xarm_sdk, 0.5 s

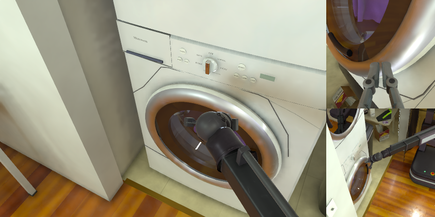R 655 -612 715, 1 -72 -69, 31 -66 69, 4. Camera 481 -38 1417, 39 -56 -73, -86 -50 -9
arm.set_servo_cartesian([655.4, -611.9, 714.8, 135.2, 12.7, 13.0])
arm.set_gripper_position(44)

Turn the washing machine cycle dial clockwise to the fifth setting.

arm.set_servo_cartesian([680.8, -606.5, 744.8, 128.3, 29.7, 21.7])
arm.set_gripper_position(207)
